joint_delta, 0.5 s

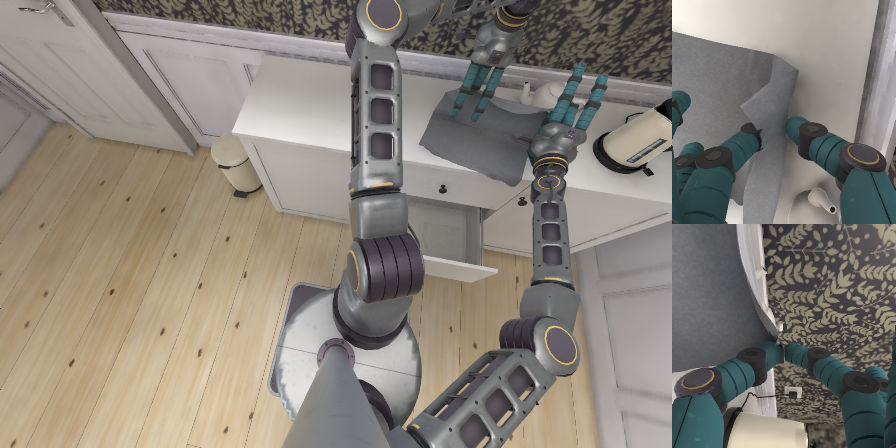R joints -31 113 75 46 139 6 121, 559 887 1023, 21 97 -6, 1 6 100, 0, tips 0 -17 230, 37 142 224, 0 10 231, -37 124 232. L joints -67 -51 -89 77 -75 84 -126, 273 969 1016, 0 13 -99, 4 99 13, 0, tips 0 16 234, 37 -125 232, 0 -10 236, -37 -124 232. Torso joints 58. Camera -37 65 1735, -7 36 -93, 98 19 0

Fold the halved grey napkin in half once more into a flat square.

R520487472536517513502500t500507497i500500500m500491496r500500500 L508502503514501497507500t500483493i500500500m500524489r500500500
